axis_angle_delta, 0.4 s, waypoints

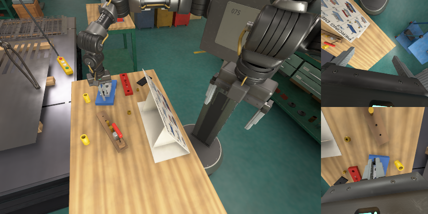R 554 -468 1006, 0 1 -100, 90 -43 0, 9. L 510 132 1317, 0 0 -100, 0 100 0, 110. Base. Camera 845 163 1635, -52 -40 -76, -67 74 6

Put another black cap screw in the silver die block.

right position: -10.3 -12.5 -0.9; rotation: -0.01 0.00 -1.00 16.8; gripper: 0.0
left position: 0.0 0.0 0.0
base: 0.0 0.0 0.0
